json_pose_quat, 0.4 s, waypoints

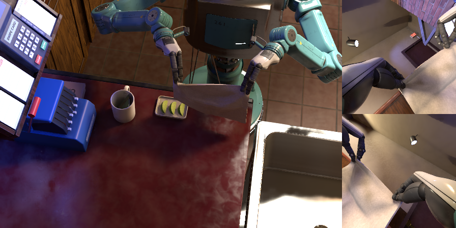R 598 -136 234, 75 31 -58, 54 22 81, 0, tips 12 49 123, 21 44 123, 4 58 125. L 602 75 240, 76 -31 -58, -53 21 -82, 0, tips 15 -42 126, 22 -53 126, 4 -50 126. Camera 1523 4 1612, -50 -9 -86, -17 99 0
{"right": {"position": [0.598, -0.136, 0.234], "rotation": [0.255, 0.496, 0.738, 0.379], "gripper": 0.000, "thumb": [0.012, 0.049, 0.123], "index": [0.021, 0.044, 0.123], "middle": [0.004, 0.058, 0.125]}, "left": {"position": [0.602, 0.075, 0.240], "rotation": [0.257, -0.497, 0.736, -0.382], "gripper": 0.000, "thumb": [0.015, -0.042, 0.126], "index": [0.022, -0.053, 0.126], "middle": [0.004, -0.050, 0.126]}}

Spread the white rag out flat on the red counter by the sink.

{"right": {"position": [0.597, -0.136, 0.235], "rotation": [0.258, 0.494, 0.738, 0.381], "thumb": [0.020, 0.081, 0.105], "index": [0.018, 0.025, 0.112], "middle": [0.004, 0.045, 0.120]}, "left": {"position": [0.601, 0.076, 0.241], "rotation": [0.260, -0.496, 0.735, -0.383], "thumb": [0.020, -0.083, 0.104], "index": [0.018, -0.025, 0.112], "middle": [0.005, -0.037, 0.117]}}
